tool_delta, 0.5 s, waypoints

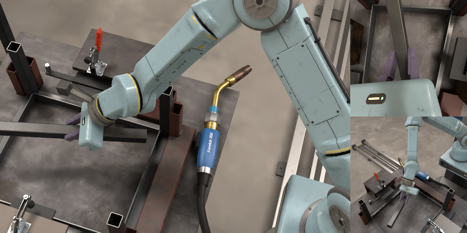R -209 1005 549, -74 68 0, -1 -2 100, 24. Camera 1127, 2 87 49, 100 -2 0

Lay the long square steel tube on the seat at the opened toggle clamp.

R505574451473517524476
